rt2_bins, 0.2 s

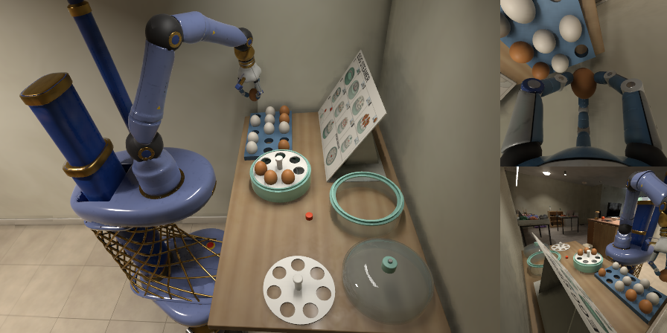R 337 421 141, 0 26 -97, -67 72 19, 37, tips 0 -26 146, 23 13 146, -23 13 147. Base. Camera 582 -702 780, -20 71 -67, 98 15 -13

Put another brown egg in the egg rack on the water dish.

0 136 113 142 128 128 128 216 128 128 128 128 128 128 128 128 128 128 128 128
